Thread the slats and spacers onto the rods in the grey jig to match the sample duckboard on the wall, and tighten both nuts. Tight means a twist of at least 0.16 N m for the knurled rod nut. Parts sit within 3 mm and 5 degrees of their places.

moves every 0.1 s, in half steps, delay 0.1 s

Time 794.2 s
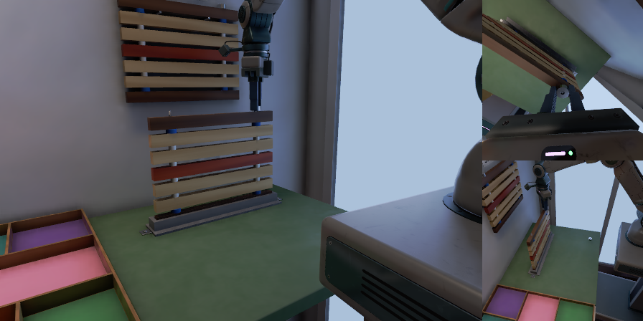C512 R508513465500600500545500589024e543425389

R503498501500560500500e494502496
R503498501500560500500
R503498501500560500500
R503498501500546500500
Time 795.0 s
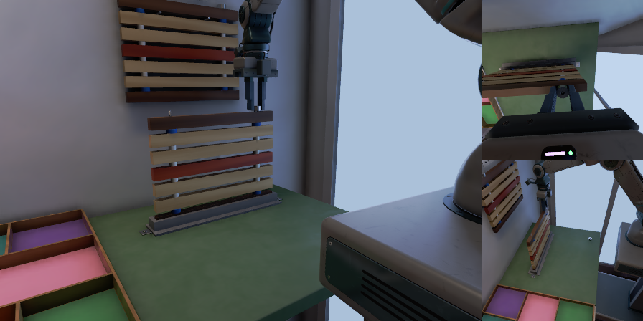C512 R508513465500600500582500557024e540425387

hold
hold
hold
R499500498500494500500
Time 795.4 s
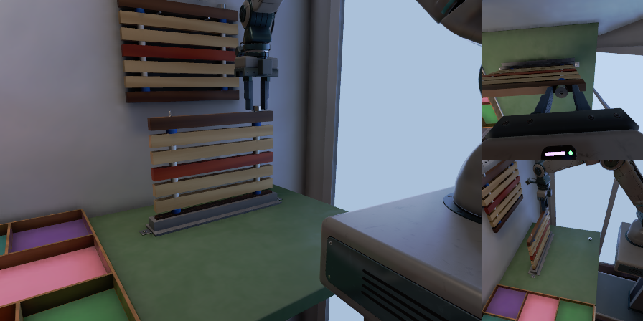C512 R509513465500600500582500558038e540425387

R500500500500460500500
R500500500500424500500
R500500500500408500500
R502500499500404500500
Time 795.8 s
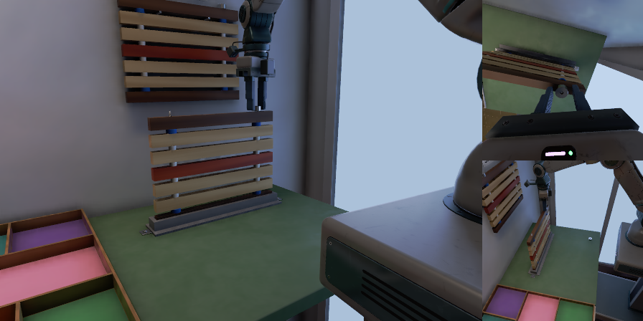C512 R509513465500600500539500592038e543425389

R502500499500404500500
R500498500500406500500
R497498499500406500500
R499500498500404500500
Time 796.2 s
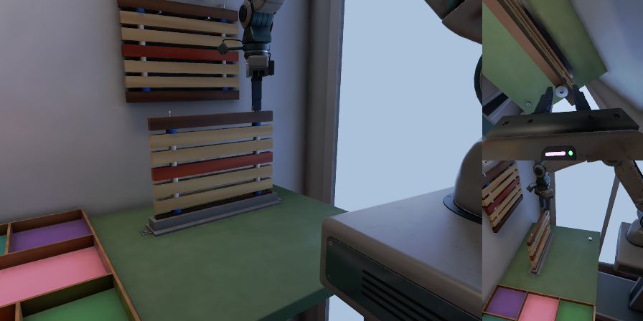C512 R508513465500600500477500597038e547424391

R500500500500404500500
R501500502500406500500
R500500500500406500500
R500500500500410500500
